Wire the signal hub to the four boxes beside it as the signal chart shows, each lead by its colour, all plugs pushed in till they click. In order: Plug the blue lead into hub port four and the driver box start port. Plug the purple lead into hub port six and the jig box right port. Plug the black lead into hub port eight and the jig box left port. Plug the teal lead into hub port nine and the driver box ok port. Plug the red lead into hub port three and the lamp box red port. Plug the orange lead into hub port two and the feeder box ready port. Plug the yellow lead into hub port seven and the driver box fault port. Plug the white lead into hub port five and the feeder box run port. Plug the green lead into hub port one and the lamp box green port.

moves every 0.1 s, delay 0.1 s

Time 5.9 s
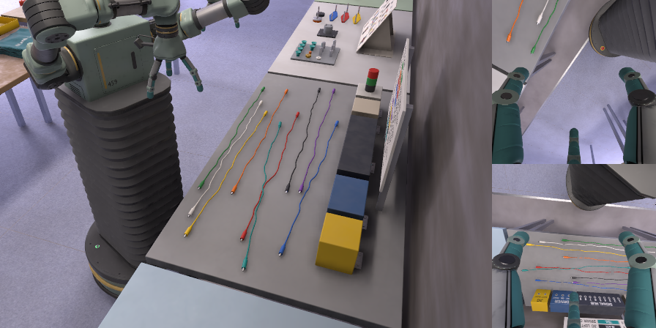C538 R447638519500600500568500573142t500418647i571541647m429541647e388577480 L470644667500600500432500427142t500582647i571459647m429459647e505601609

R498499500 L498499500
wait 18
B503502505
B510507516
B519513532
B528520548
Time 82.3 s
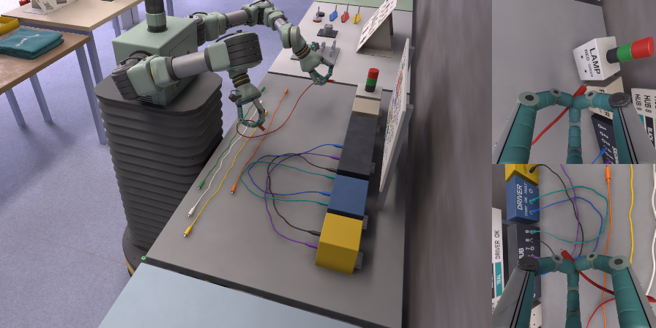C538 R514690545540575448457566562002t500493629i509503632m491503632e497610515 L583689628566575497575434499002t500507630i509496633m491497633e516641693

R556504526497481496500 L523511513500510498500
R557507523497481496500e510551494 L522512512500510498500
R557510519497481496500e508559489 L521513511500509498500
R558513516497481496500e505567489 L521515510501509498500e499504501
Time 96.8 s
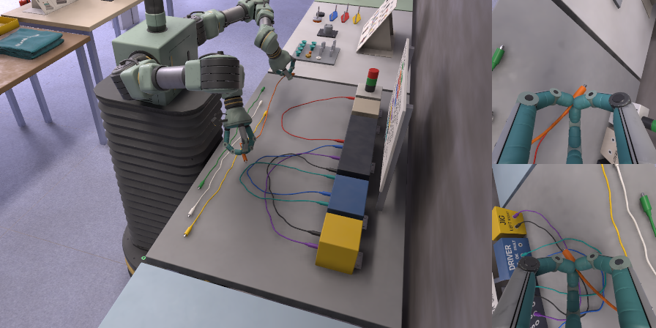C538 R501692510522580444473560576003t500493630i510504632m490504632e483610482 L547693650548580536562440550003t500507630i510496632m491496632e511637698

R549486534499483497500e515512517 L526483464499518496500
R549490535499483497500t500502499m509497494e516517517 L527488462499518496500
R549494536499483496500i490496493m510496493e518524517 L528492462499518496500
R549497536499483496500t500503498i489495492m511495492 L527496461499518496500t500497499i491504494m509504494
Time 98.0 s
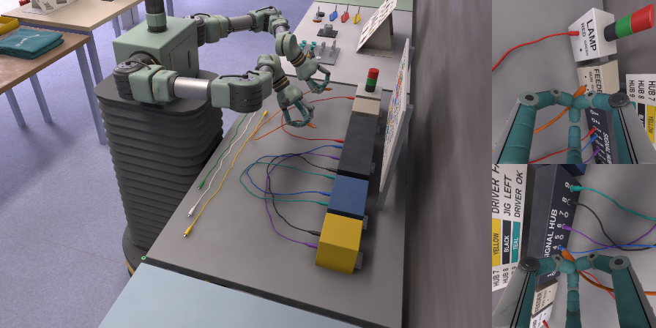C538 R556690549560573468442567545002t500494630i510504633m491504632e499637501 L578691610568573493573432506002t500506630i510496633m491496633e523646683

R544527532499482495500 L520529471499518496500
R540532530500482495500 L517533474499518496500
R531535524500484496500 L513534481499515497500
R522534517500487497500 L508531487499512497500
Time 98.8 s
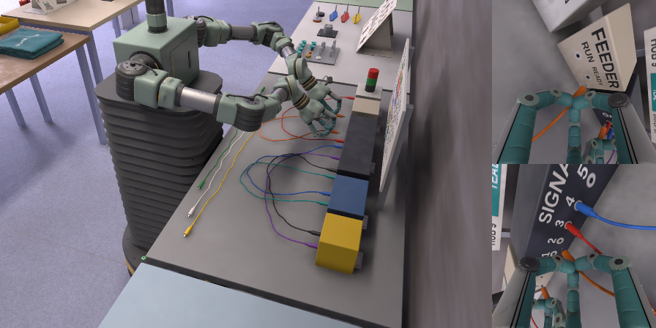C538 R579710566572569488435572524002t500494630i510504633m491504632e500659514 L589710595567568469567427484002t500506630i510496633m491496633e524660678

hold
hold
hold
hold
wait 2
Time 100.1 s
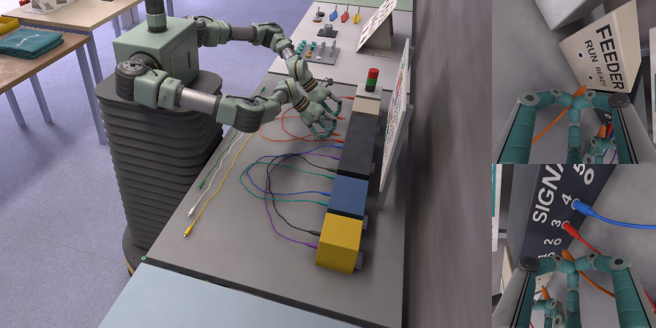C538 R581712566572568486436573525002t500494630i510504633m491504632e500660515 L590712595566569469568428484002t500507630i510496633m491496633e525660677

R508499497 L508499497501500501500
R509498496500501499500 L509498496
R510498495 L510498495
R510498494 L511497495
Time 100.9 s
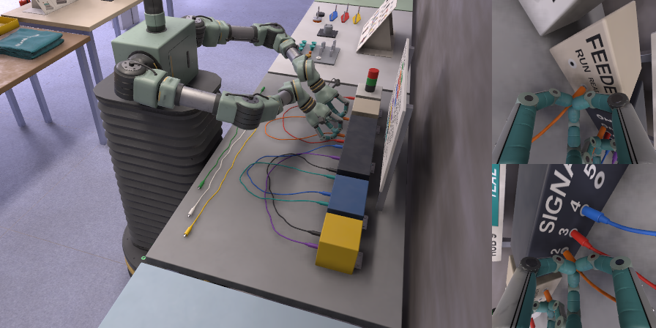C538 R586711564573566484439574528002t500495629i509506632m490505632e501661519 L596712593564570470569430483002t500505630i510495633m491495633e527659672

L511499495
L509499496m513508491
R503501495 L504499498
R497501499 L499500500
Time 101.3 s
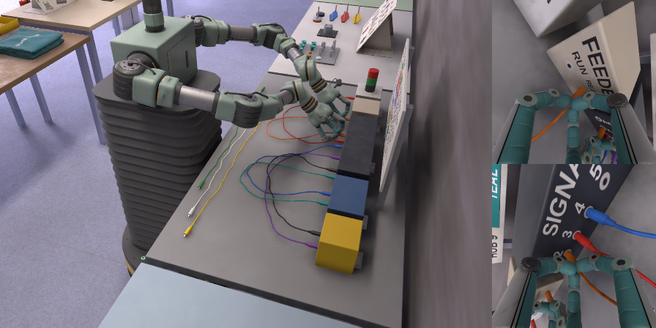C538 R588711564573566484439574528003t500496628i509507631m490506632e501660519 L597712593564571470569430483002t500504629i510493633m491494633e528659671

R494501500 L496500501
R493500500 L494500501
R493499500
hold
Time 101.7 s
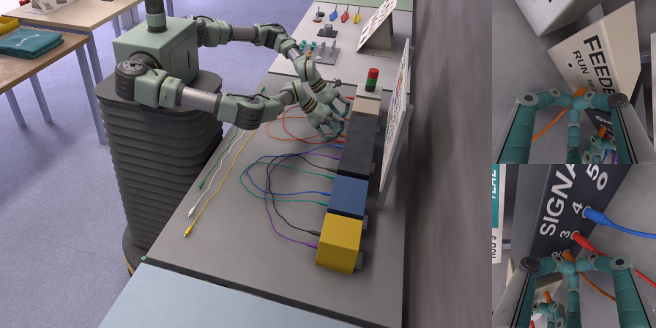C538 R587712563573566483439574528002t500494629i509505632m490504632e501661518 L597712593565570470569430483002t500506630i510495633m491495633e527659673

hold
R496498500
Lt500497499i490504493m510505493
Li490504493
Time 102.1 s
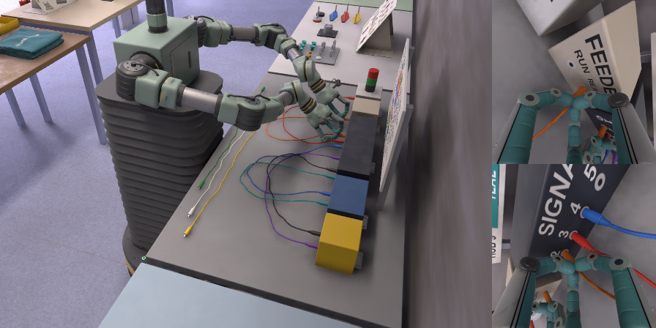C538 R587712563573566483440574528002t500494629i509504632m490504633e501661518 L596712593565570470569429484001t500506630i509496634m491496634e527659673

hold
Rt500504498i489495492m512495492
Rt500501499i493497494m509497494 Lt500499499i493502494m507503494
Rt500496502i499500498m502501498 Lt500504501i499499497m501499497
Rt500493503i503503500m498503500 Lt500507502i502497499m497497499
Rt500492503i504504501m497504500 Lt500507502i503496499m496496499
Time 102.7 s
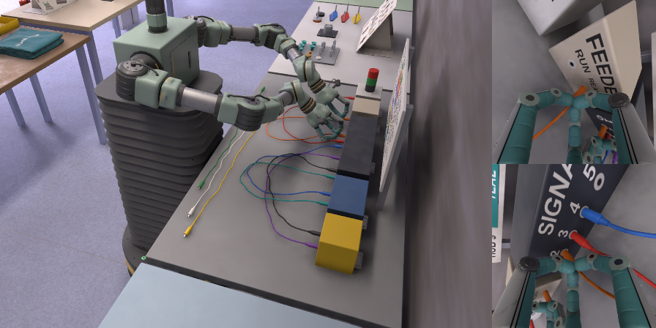C538 R586712563573566483439574528002t500493630i509504632m490503633e501661518 L596712593565570470569429484002t500507630i509496633m491497633e527659673

Rt500495501 Lt500505502m496496500
Ri503503501 Lm498498500
Li501500500
R498497499i502502501 L499497499
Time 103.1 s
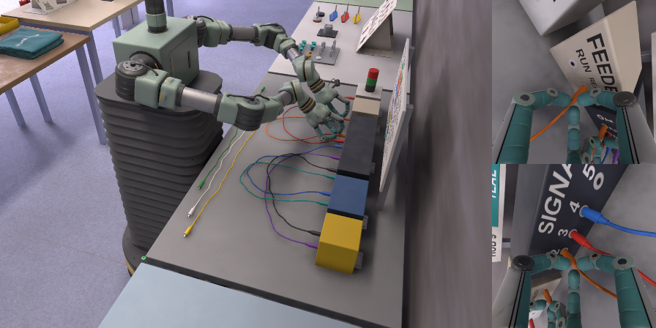C538 R586712564573566483439574528012t500485632i512507632m488507633e501661518 L596712593565570470569429484013t500514633i512493632m487492632e527659673

R492488498 L496491500
R485476495500501500500i502501501 L493484501500499500500
R473467487501505501500 L487477502500495500500e501487503
R464464478501510501500i500499500 L482473502500491501500
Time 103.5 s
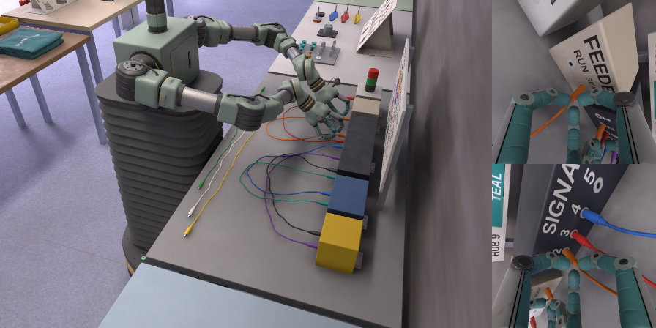C538 R584709563573566483439574528014t500485632i513508633m488507633e501659516 L595710593565570470569429484013t500515633i513493632m487492632e527658674

R456469470501513502500e496481471 L478471503500487502500
R453475465501515503500i499499500e495481471 L475474503501486502500
R452481461502516503500e494481471 L472477503501485502500
R452485459502517503500 L469481503501485502500
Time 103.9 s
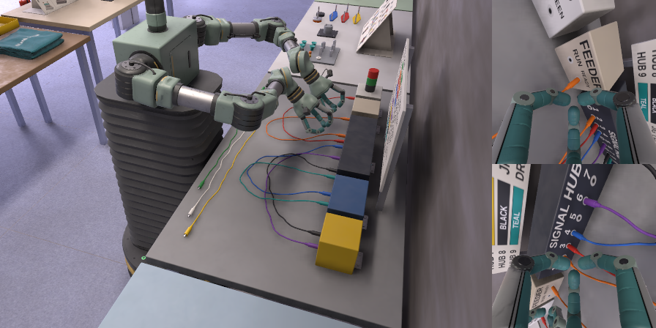C538 R570698554569568475442573537014t500485632i513508633m487507633e499652505 L589701595567571479572431493013t500515633i513493632m487492632e528653674

R451488458501517503500 L467483504501484503500
R451490458501517503500 L466485504501484503500
R451492457501517503500 L466488503501484503500
R452494457501518503500 L465491503501485503500
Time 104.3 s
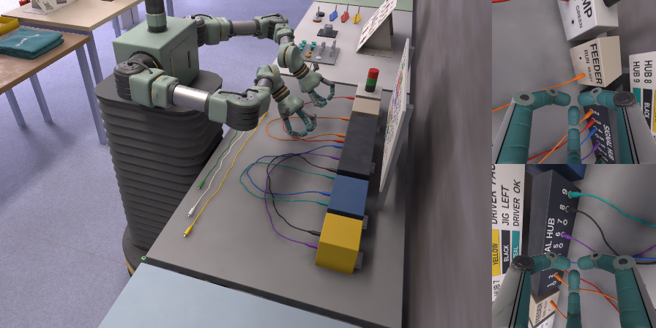C538 R553694539561570464449570550013t500485632i513507633m487507633e496644494 L578695597568573492574433507013t500515633i513493632m487492632e530648671

R452496456501518504500 L464493502501485503500
R452497456502517504500 L464494503501484503500
R451498455502517504500e481476473 L463496502501484503500
R451499455502517503500e479479472 L463498502501484503500
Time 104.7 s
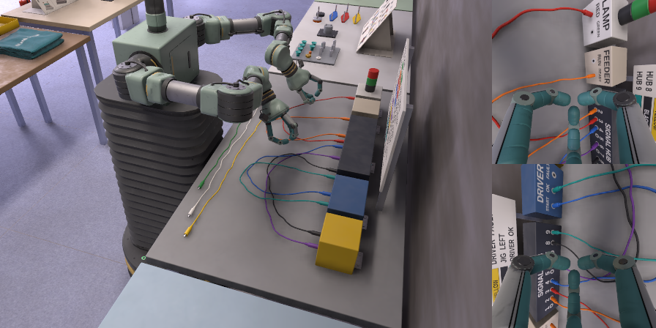C538 R536692524550573454458568561013t500485632i513507633m487507633e491633485 L565693599566575505573435520013t500515633i513493632m487492632e532642665

R452501455501518503500e479482474 L463499502501485503500
R453502456501517503500e476484471 L464500503502484503500
R453503456502517503500e473489470 L464501503502484503500
R453503456502517503500e470491468 L464503503501484503500
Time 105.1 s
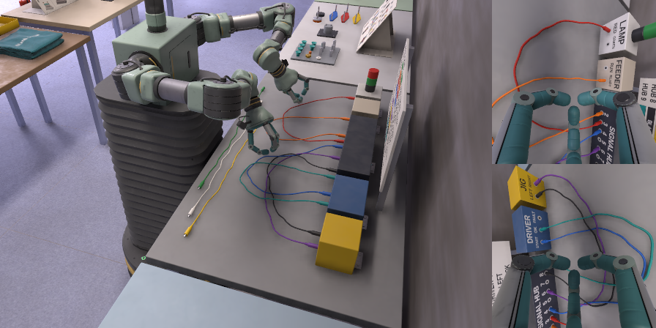C538 R519693508538575446469565569013t500485632i513507633m487507633e483625475 L553692600561577517570437533013t500515633i513493632m487492632e535632656

R452504456502517503500e468495469 L463504503501484502500
R453504456501517503500e466498469 L463505503501484502500
R454506456501517504500e462503466 L464506503501484503500
R456507455501517503500 L464507503500484503500
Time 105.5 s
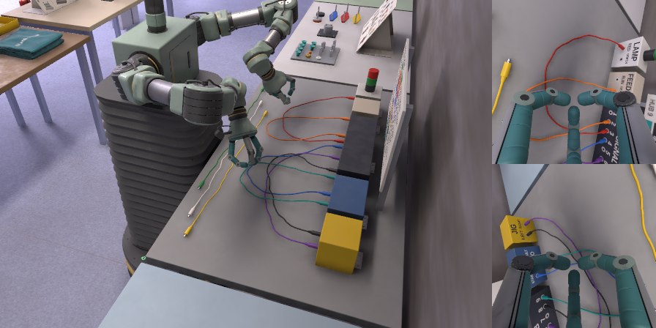C538 R502695492524578442482562576013t500485632i513507633m487507633e472622463 L540694601555578530564438546013t500515633i513493632m487492632e536622642

R458509454502517503500 L464509504500484503500
R459510453502517503500 L464511504501484503500
R457511455501517503500 L466513504501484503500
R455512459501516503500 L469515503501485503500
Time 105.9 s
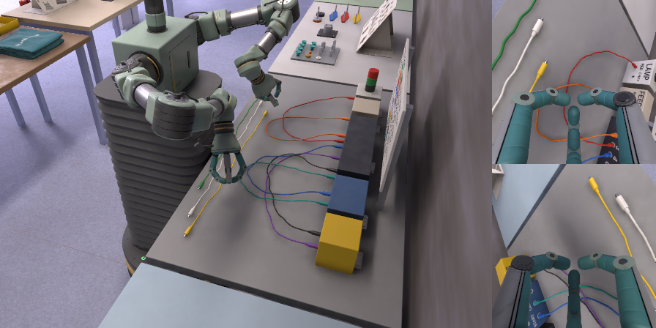C538 R486698475508580441496560580013t500485632i513507633m487507633e455625451 L527698603545580540556440557013t500515633i513493632m487492632e535618630

R458513467501514502500 L475516502500487502500
R465514475501511502500 L481515502500489502500
R475514483500508502500 L488513502500491502500e502515493
R484512489500506501500 L494511502500494502500e502515498
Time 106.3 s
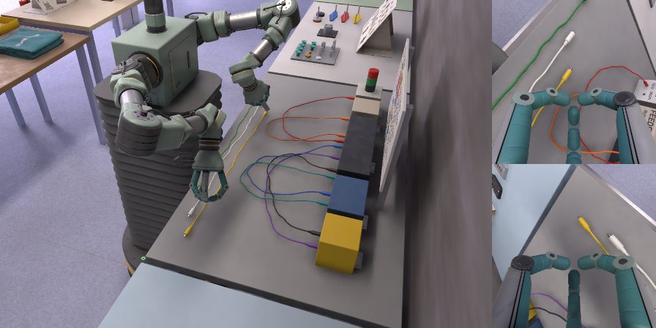C538 R471703462495581442509558581013t500485632i513507633m487507633e436630443 L517703603536580547547441565013t500515633i513493632m487492632e535620621

R492508495500504501500 L497507502500496501500e502511500
hold
R499499501
hold
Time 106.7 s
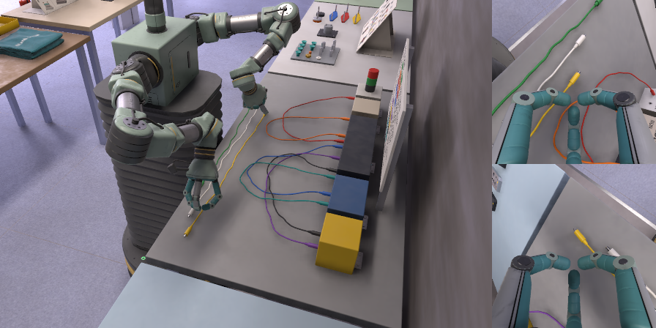C538 R467707458491581442513558580013t500485632i513507633m487507633e432633441 L516707604532581550544441568013t500515633i513493632m487492632e535623620

hold
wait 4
R500498503 L500500503
L501500503
R500498503
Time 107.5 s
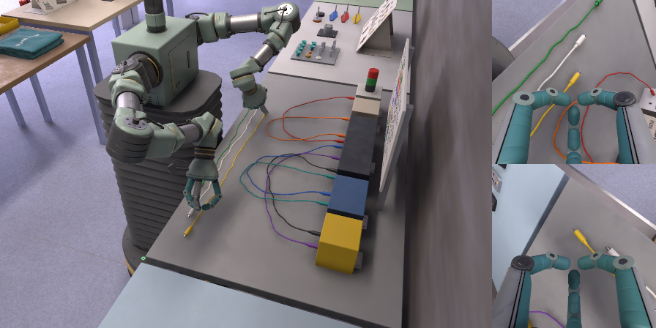C538 R467707459491581442513558580013t500485632i513507633m487507633e433632442 L516707604532581550544441568013t500515633i513493632m487492632e536623621

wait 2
R500499501
R499499501t500497501i502501500m497501500 L499499502t500502499i502499500m498499500
R494505496499502500500 L503505508500499500500t500503499i503498500
R486512489499504500500t500498500m498501500 L507513516499497500500m498499500
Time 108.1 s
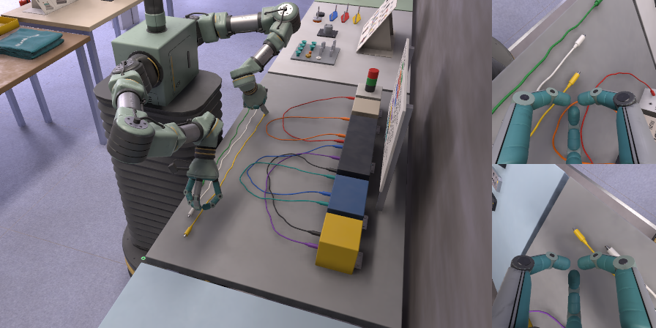C538 R467707459491581442513558580014t500485632i513508633m487507633e433632442 L516707604532581550544441568014t500515633i513493632m487492632e536623621

R482521485499505500500 L510522520499495500500t500501500
R482525485500505500500 L509526520500494500500
R487524489500504500500 L507525514500496499500
R492520493 L504521509e503523511
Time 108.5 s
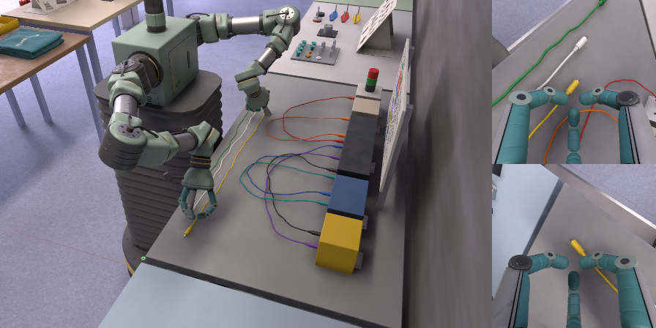C538 R462713454488581442517559579018t500483632i515508633m485508633e427637440 L519713610529581551540441570019t500517632i515491632m485491633e537629628

R496514498 L502515505e502519508
R498510500 L500510503
L499505502
hold
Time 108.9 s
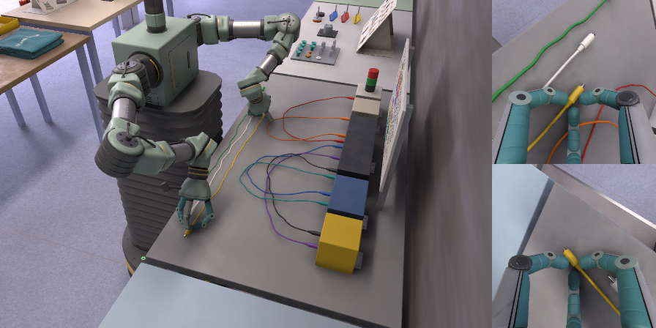C538 R460720452486581443518559579018t500483632i515508633m485508633e426641440 L520720612529581551539441571019t500517632i515491632m485491633e538636631

R499501501i501502500 Li500499501
Rm499502501
hold
Rt500502500i498501501m502501501 Lt500498500i498499501m502500500
Rt500505501i496499501m504499501 Lt500495500i496501501m504501500
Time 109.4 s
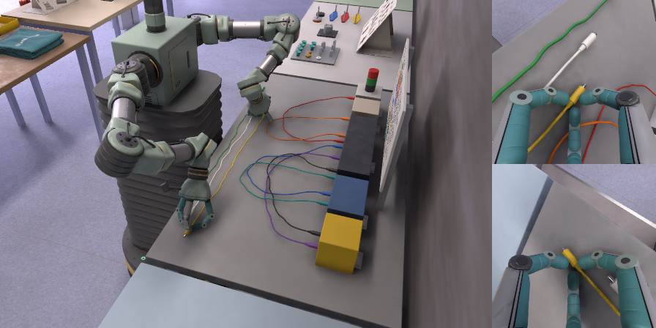C538 R460720452487581443518559579017t500483632i515507632m485507632e426641440 L520720612529581551539441571018t500517632i515492632m485492632e538637631

Rt500505500 Lm504501500
Rt500505500i495499500m505498500 Lt500496500i496501500m504502500
Rt500500499i495499500m505498500 Lt500496500i495501500m504502500
Rt500499500i499501500m505498500 Lt500501500i500499500m504502500
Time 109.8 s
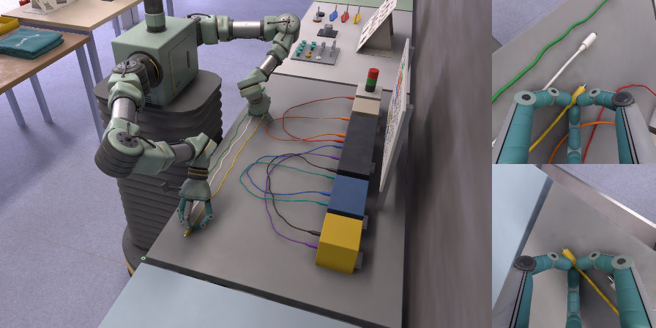C538 R460720452487581443518559579009t500487633i511506633m490505633e426641440 L520720612528581551539441571009t500513632i512494632m489494632e538637631

Rm503499500 L500501501500500500500i500499500m502500500
Rt500503499i496499497m504499497 Lt500498498i496502497m504501497
Rt500505498i494498497m504498496 L500500502t500496498i494502497m504502497
R499496502 L499496501i493502496m505502496
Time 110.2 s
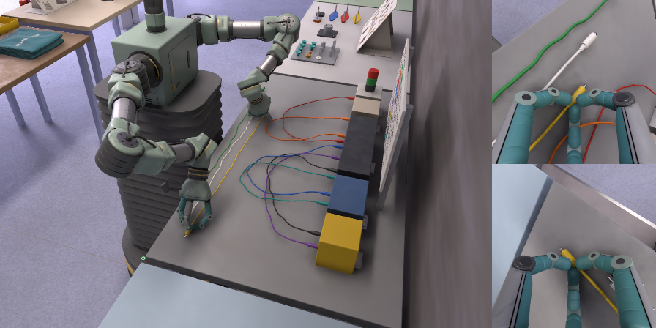C538 R460720452486581443518559579007t500487632i511505633m492504633e426642440 L520720612528581551539441571008t500512632i512495632m491495632e538637631

R500491503t500504498i493497496m506497495 L499491500
R502481505500496499500i492496495m507497494 L498481497500504500500t500497499i492503495m507503495
R506470506500491499500i492496494m508497493 L497471494500509500500
R516463507499485500500t500502499i491496494m509497493 L495464491500515500500m508503494
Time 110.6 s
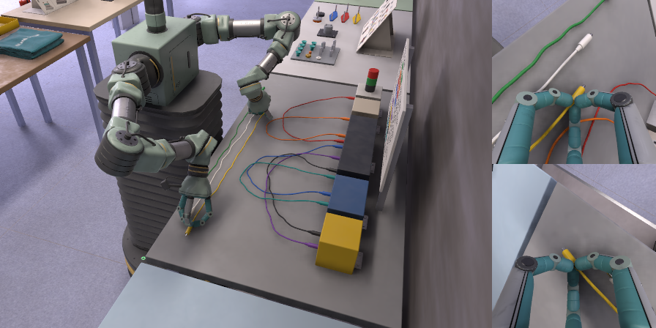C538 R461717453488581443517559579004t500490630i510504633m491504633e426640440 L520717611529581551541441570005t500510631i510495632m490496632e538634630

R528460505499481500500t500503499i490496493m510496492 L495461489500519499500e495469491
R533465504499480500500m511496491 L501466487500520500500i493503495m508502494
R529472503500482500500t500504498i489496492m512496491 L509473487500518500500i492503495
R519482502500487500500m512496490 L510483491500512500500
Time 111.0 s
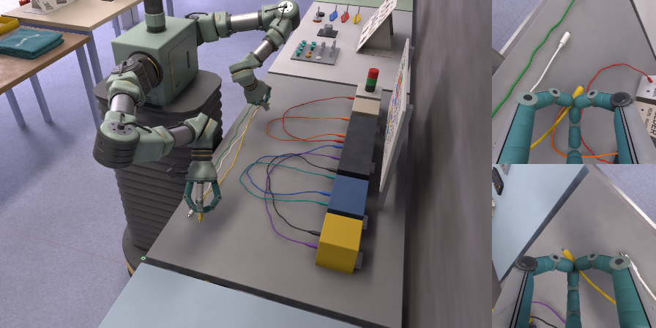C538 R471704454501581441499559581004t500490631i510504633m491504633e425635440 L520704606540581543555441559005t500509631i510495632m490496632e536623627

Ri488496491
Rt500505497i488495491m512495491
Li492502495m509501494
hold
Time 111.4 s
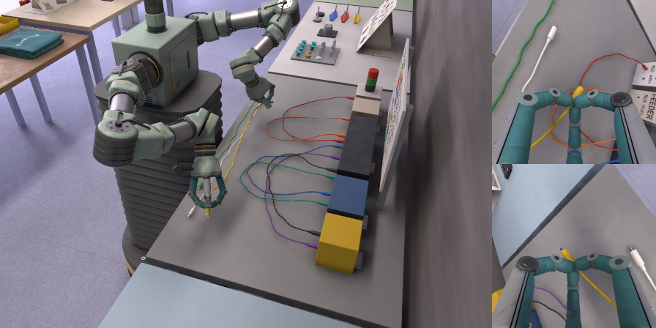C538 R475701454506581442492559580002t500492629i510504632m492503632e425634440 L522701604544581539560441555005t500509631i510495632m490496632e536620629

hold
hold
R503489501499496500500 L503488497500504499500
R509479501499492499500 L506477491501508498500t500499500
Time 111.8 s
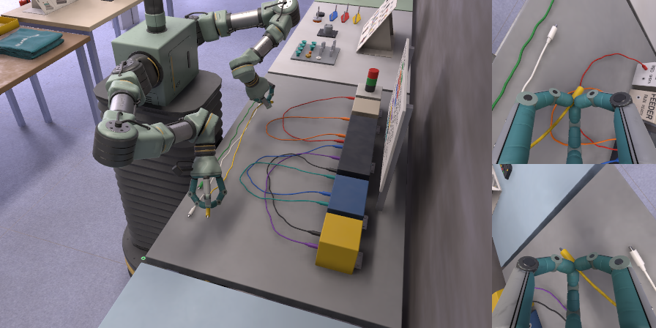C538 R474701454506581441492559580002t500492629i509504632m492503632e424634440 L522701604544581539560441555005t500509631i510495632m491496632e536620629

R520469502498486499500 L512467479501513496500
R529465504498482498500 L516466467501516495500i491502494e494482490
R537468507498480498500 L522471456501518494500e497493486
R541475508498479498500 L526478450501519495500
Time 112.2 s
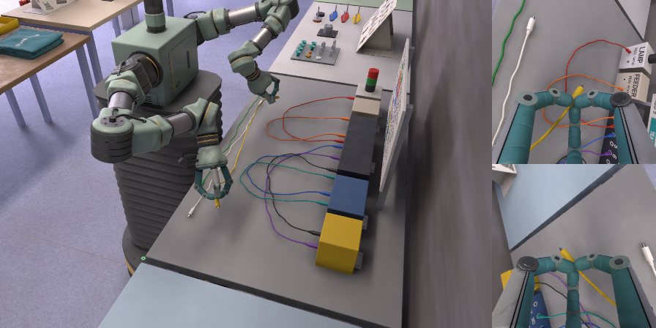C538 R482691455518580442479561577002t500493629i509504632m492503632e424631440 L527690595553578532565438544005t500509631i510495632m490496632e533613627

R545484509498479499500 L529486448501519494500m510501494
R548490508497479498500 L529492447501519494500t500498499i490503493m511502492
R550495508498479498500 L529496446501519494500t500497499i488503492m512502492e506532483
R551499508498479498500 L528499446501520494500t500494496i489505492m511505492e507542485
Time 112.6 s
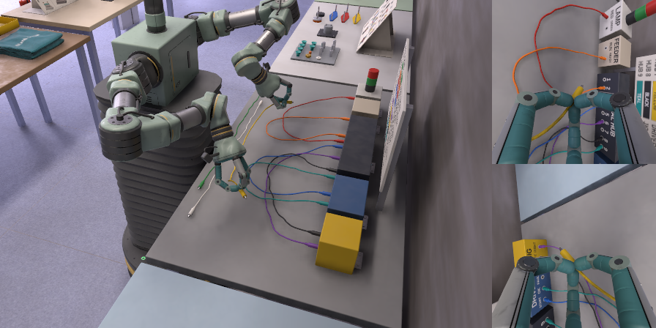C538 R500686457533578447461563567002t500493629i509504632m492503632e429630441 L538686576564574520569433527005t500509631i510495632m491495632e534615621

R551503508498479498500 L529503446501520494500m511506492
R551506509498479497500 L529507447501520494500
R549510508498478497500 L529510447501520494500t500496498
R548514508498478498500 L528513448500520493500i489505492
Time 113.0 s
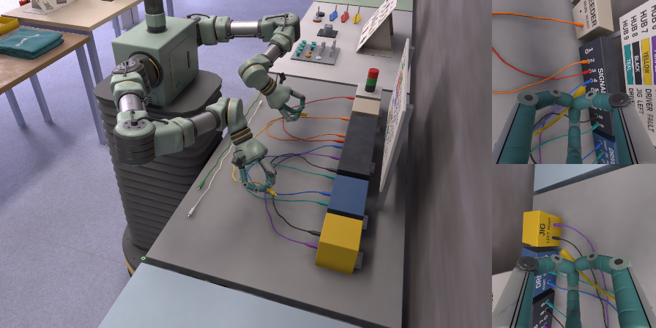C538 R519687460547576455447565554002t500493629i509504632m492503632e436634442 L549687555572569505569428509002t500507629i510496632m491496632e536630615

R546520507498478498500 L527518449500520493500
R544524507498479497500 L526523451500519493500
R540530506498479497500 L525529453501520493500
R534534506498479497500 L522534456501520493500
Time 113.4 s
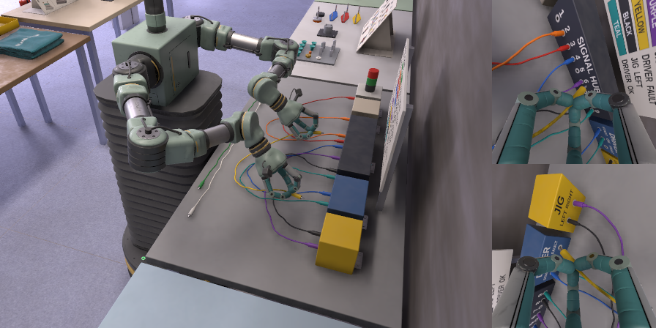C538 R536695463559574468436567537002t500493629i509504632m492503632e442640444 L559694536576564489564423492002t500507629i510496632m491496632e535651611

R525536505498481498500 L517536466500518494500
R516534504498485498500 L511536477500515496500
R508527503499491499500 L506530488499509497500
R502519502 L502523495
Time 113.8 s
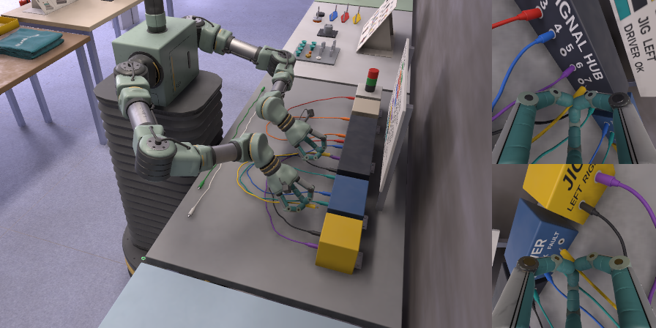C538 R545708464566572480431569520002t500493629i509504632m492503632e445648445 L565707524576560475556420479002t500507629i510496632m491496632e532662608

R500510502 L499513499
Lt500498500i492503495m508504495
hold
L499499501
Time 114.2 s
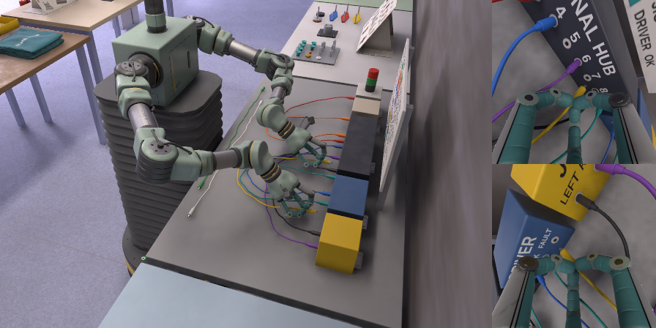C538 R546712464567572481431569519002t500493629i509504632m492503632e445651446 L566711523576559473555419479002t500507630i510496632m491496633e531665608

L499499501500501500500i491504494
hold
hold
hold
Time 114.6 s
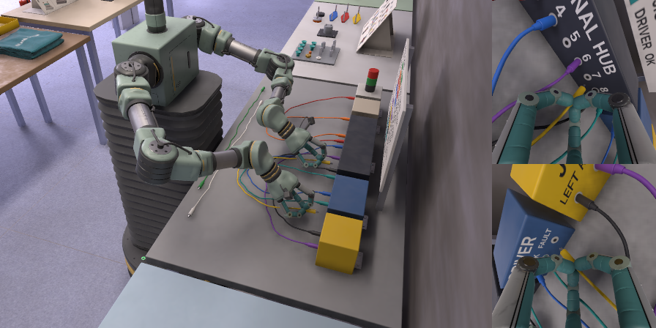C538 R546712464567572481431569519002t500493629i509504632m492503632e445651446 L566712523576559472555419478002t500507630i509496633m491496633e531665608

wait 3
L499498502
hold
hold
L499498501
hold
L500498501500499501500
R503499500500499501500 L503498500500499503500
R507499499500499503500 L507498500501498505500
R510499498501499504500 L508498499501497506500
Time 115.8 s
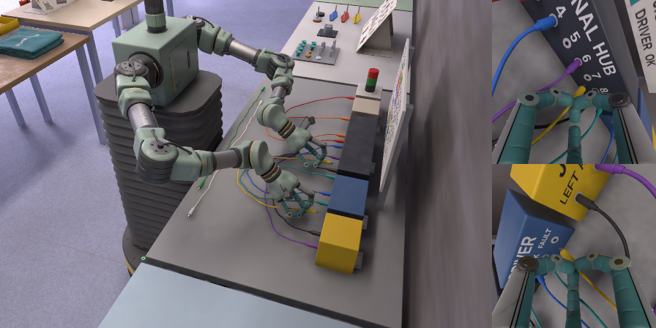C538 R546712464567572481430569519002t500493629i509504632m492503632e445651446 L566712523575560473556420478002t500507630i509496633m491496633e531665608

R510499498 L508498499501498506500
R509499498501500502500 L508499499
R509498498500500501500 L510498499
R511498498 L510498498
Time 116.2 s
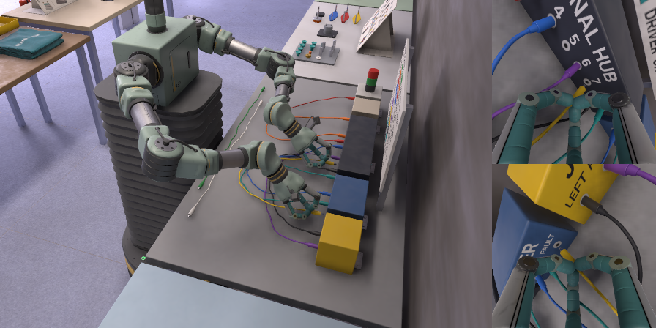C538 R550712463564575483428566519002t500493629i509504632m492503632e449650447 L569712522572565476562424479002t500507630i509496633m491496633e531663606

R511498497 L512498498
R511498498 L512498498t500497499m509504494
R513497497 L514498499500499499500t500496498i489505492m510505492
R514498497 L515499499m512506491
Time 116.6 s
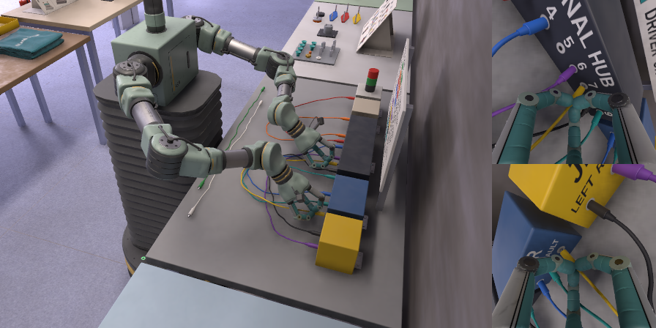C538 R552712462563575483427566519002t500493629i509505632m492504633e452650448 L572711521571566475562425478002t500506630i509495633m491495633e531662605

R514498497 L516500499t500496498i488507491m512507491
R512499498i489493492 L515500500
R509498498t500502500 L511500500
R503499500 L505499502
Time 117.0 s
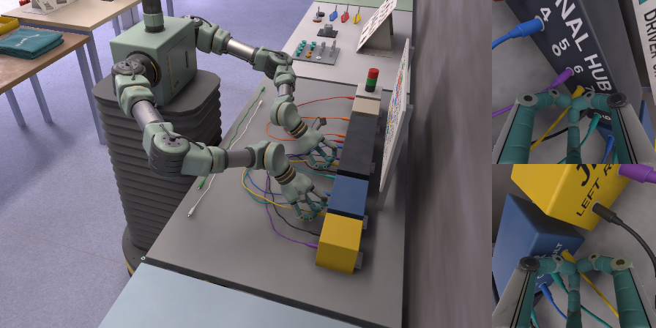C538 R554712462563576483427565519002t500495628i509506632m491506632e454650449 L573711520571566476562425479002t500505629i509494632m491494633e531662604

R498499501 L499500503
R495500502 L496500503
R494499503 L495500504
R495499503 L495499504
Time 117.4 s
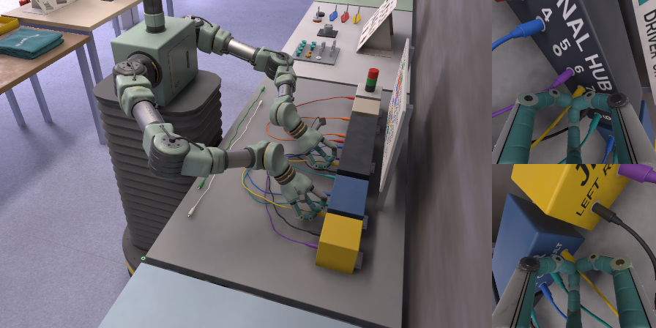C538 R554712462563575483427566519002t500494629i509506632m491505633e453650449 L573711521572565476562424479002t500505630i509495633m491495633e531662605

hold
hold
hold
hold
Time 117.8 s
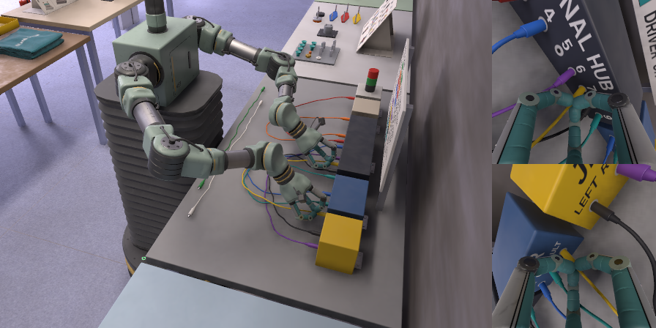C538 R553712462564575482427566519002t500493629i509504633m491503633e452650448 L573712521572565476562424479002t500506630i509496633m491496634e531663605

Ri489495492m511495492 Lt500496497i489505491m512505491
Rt500499500i495498495m505499495 Lt500500499i494502495m506502495
Rt500495503i501502499m499503499 Lt500506501i501498498m499498498
R497498502t500493503i503504500m496504500 Lt500507502i503496499m497496499
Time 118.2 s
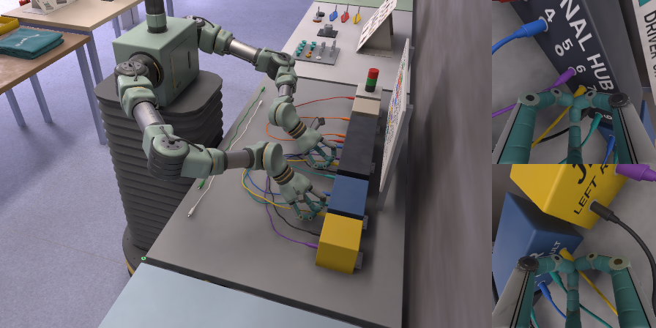C538 R553712462564575483427566519002t500492630i509503633m491503633e451650448 L573712521572565476562424479002t500507630i509497633m491497633e531663605

Rt500493503m496505500 Li504496500m497495500
Rt500495502 Li504496501m497496500
R498494502t500499500m499501500 L497494503m497497501
R494486503t500501500 L493483506
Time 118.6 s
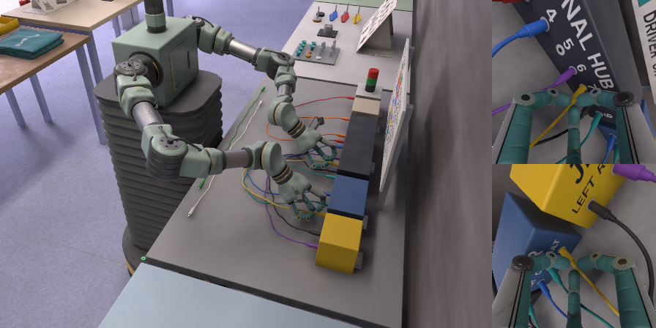C538 R552712462564575482427566519014t500484633i512507633m488508632e451650448 L572711521572565476562424479011t500514632i512493632m489493632e531663605

R488476504500504500500 L487472513499496501500i502498501
R481470505500511500500 L481466522499489501500
R475469507501518500500 L476467530498483502500i500501500m501501500e504483502
R471472508501522500500 L475472536499480503500i499501500
